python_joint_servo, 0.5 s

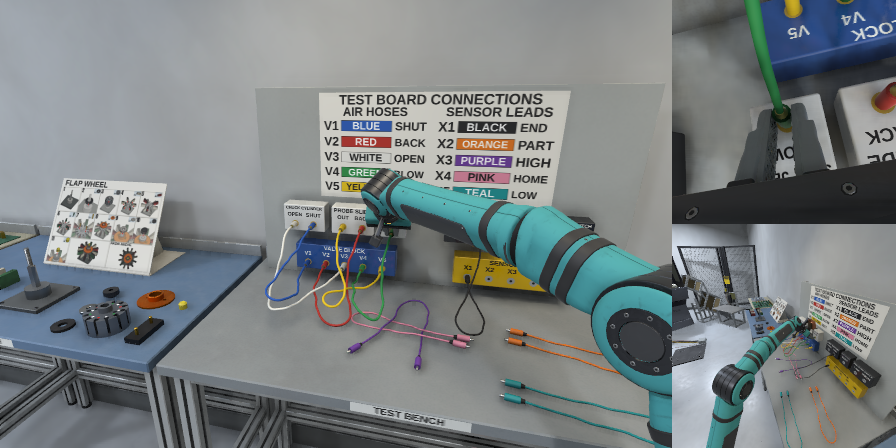R joints -36 24 68 -37 55 55, 899 468 189, 73 -8 -68, 11 99 0, 14. Base. Camera -130 469 563, 94 14 -33, 14 -99 -1
arm.servo_j([-0.624, 0.411, 1.193, -0.648, 0.962, 0.956])
arm.gripper.move(0.014)
base.move(0.000, 0.000, 0.000)

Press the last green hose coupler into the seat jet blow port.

arm.servo_j([-0.619, 0.425, 1.175, -0.652, 0.950, 0.951])
arm.gripper.move(0.000)
base.move(0.000, 0.000, -0.001)
